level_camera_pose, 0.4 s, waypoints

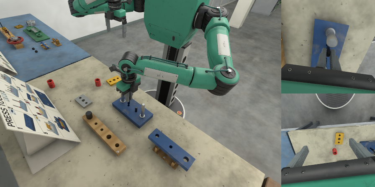R -117 363 861, 0 100 0, 79 0 -61, 110. L -28 553 530, 0 100 1, 69 0 73, 10. Camera 631, 4 70 72, 100 -6 0
R471591465500600500579500439110 L493638382500600501569500573010

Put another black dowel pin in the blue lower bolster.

L493640382500600500569500573000
